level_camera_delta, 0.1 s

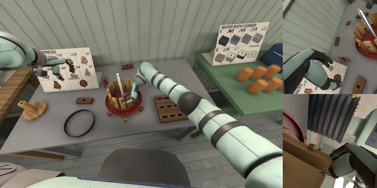R -102 470 303, -85 50 -17, 20 1 -98, 7, tips 13 28 105, 19 47 105, 5 47 106. L -347 328 353, -13 99 4, -35 0 -94, 46, tips 13 -10 104, 20 -69 106, 5 -69 105. Base. Camera 644, 0 81 59, 100 0 0

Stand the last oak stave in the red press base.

R500506501500500500493t501515495i499492497m500493497 L509558502497487491511t500505500i500495500m500495500 B500500500
